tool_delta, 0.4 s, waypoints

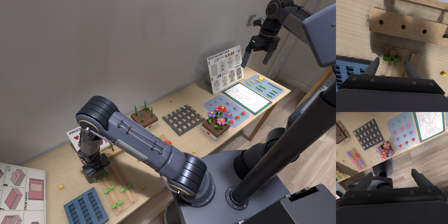R 418 402 710, 0 100 0, 95 0 30, 110. L -307 881 382, 0 100 0, 73 0 69, 70. Base. Camera 924, 3 73 69, 100 -4 0

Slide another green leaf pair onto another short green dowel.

R500500500 L499500522 B500500500
